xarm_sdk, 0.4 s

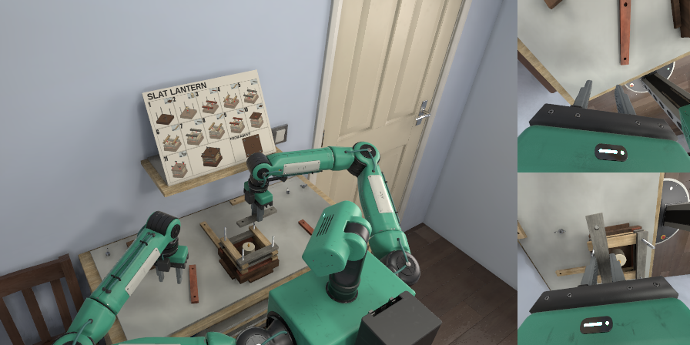R 521 -51 174, -1 -1 -100, -100 -2 1, 23. L 435 312 152, -1 -1 -100, -63 -78 1, 44. Base. Camera -385 572 1139, 67 -46 -58, -54 -84 4
right.set_servo_cartesian([521.5, -51.4, 173.5, 179.7, -0.3, -89.1])
right.set_gripper_position(177)
left.set_servo_cartesian([434.8, 311.9, 151.7, 179.4, 0.1, -39.0])
left.set_gripper_position(340)
base.move(0.0, 0.0, 0.0)

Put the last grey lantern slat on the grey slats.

right.set_servo_cartesian([544.0, 4.7, 180.3, 180.0, 0.0, -89.6])
right.set_gripper_position(4)
left.set_servo_cartesian([439.9, 356.5, 157.6, 179.9, 0.1, -30.3])
base.move(0.0, 0.1, 0.0)
